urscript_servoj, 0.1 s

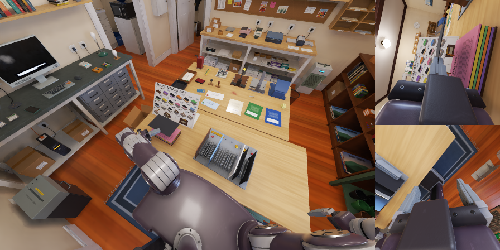R joints 50 11 18 122 0 28 -16, 255 -417 307, 1 -1 -100, -56 -83 0, 94. L joints 81 104 2 50 -108 -98 -66, 328 513 124, 88 -48 1, -1 -3 -100, 1. Torso joints 905. Base. Head 33 54. Camera 2 41 918, 50 32 -81, 54 -84 0
servoj([0.8697, 0.1923, 0.3227, 2.1297, 0.0043, 0.4855, -0.2809]) # right
rq_move(0) # right
servoj([1.4065, 1.8203, 0.0357, 0.8741, -1.8769, -1.7095, -1.1535]) # left
rq_move(252) # left
set_torso([0.905])
set_base([0.000, 0.000, 0.0000])
set_head([0.5735, 0.9372])

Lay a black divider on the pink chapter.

servoj([1.4076, 1.8734, 0.0205, 0.8203, -1.8758, -1.7156, -1.1389]) # left
rq_move(255) # left
set_base([0.000, 0.000, -0.0001])
